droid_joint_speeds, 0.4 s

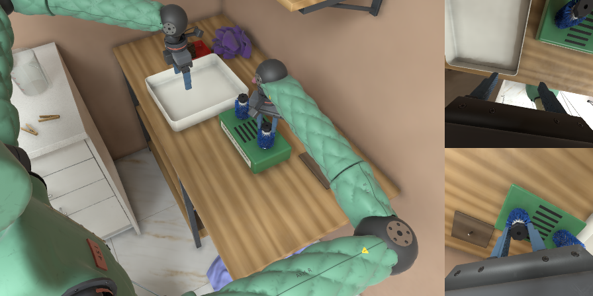R joints 80 22 -80 97 -99 96 49, 767 62 162, 1 0 -100, -41 91 0, 36. L joints 123 63 -124 118 101 -80 34, 671 360 242, 1 0 -100, -27 -96 0, 84. Torso joints 654. Camera 191 -406 974, 40 48 -78, 74 -67 -4

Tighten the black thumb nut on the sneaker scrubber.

[-0.02, 0.00, 0.02, -0.01, 0.00, 0.02, 0.42, 0.71, 0.00, 0.00, 0.00, 0.00, 0.00, 0.00, 0.00, 0.24, 0.000]
